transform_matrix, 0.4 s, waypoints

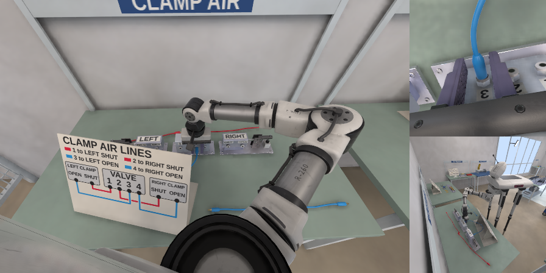R 631 166 60, 0 0 -100, -32 95 0, 28. Base. Head 16 49. Camera 245 21 625, 63 18 -76, 27 -96 0
matrix: -0.949 -0.316 0.001 0.631 -0.316 0.949 -0.002 0.166 0.000 -0.002 -1.000 0.060; gripper: 0.028
base: 0.000 0.000 0.000
head: 0.278 0.856

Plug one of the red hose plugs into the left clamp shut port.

matrix: -0.972 -0.235 0.001 0.649 -0.235 0.972 -0.002 0.149 -0.001 -0.002 -1.000 0.110
